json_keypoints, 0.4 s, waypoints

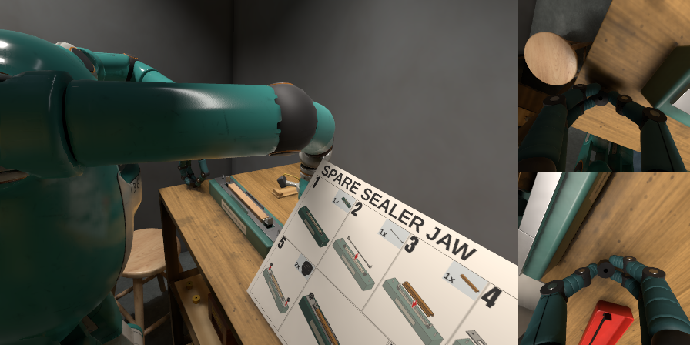R 530 -22 26, 0 0 -100, 65 76 0, 13, tips 0 -15 144, 12 16 147, -12 15 146. L 304 304 27, 0 0 -100, 59 -81 0, 11, tips 0 14 144, 12 -12 145, -12 -17 147. Base. Camera 182 -606 486, 31 85 -42, 94 -32 5
{"right": {"points": [529.4, -22.2, 145.5, 519.2, -35.1, 25.5, 540.7, -9.9, 25.6], "thumb": [0.0, -15.1, 144.2], "index": [11.5, 15.6, 146.5], "middle": [-11.5, 14.6, 146.0]}, "left": {"points": [303.8, 304.1, 147.5, 313.4, 291.2, 27.5, 294.8, 316.6, 27.4], "thumb": [0.0, 13.8, 143.6], "index": [11.5, -12.3, 144.8], "middle": [-11.5, -17.2, 146.6]}, "base": [0.0, 0.0, 0.000]}

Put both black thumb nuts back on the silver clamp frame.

{"right": {"points": [519.4, -26.1, 208.0, 513.3, -34.0, 88.0, 526.3, -18.7, 88.0], "thumb": [0.0, 15.9, 126.0], "index": [11.5, -12.2, 132.6], "middle": [-11.5, -10.5, 133.6]}, "left": {"points": [312.1, 296.2, 209.5, 318.1, 288.0, 89.5, 306.2, 304.4, 89.5], "thumb": [0.0, -17.1, 123.9], "index": [11.5, 10.9, 133.7], "middle": [-11.5, 14.3, 130.6]}}
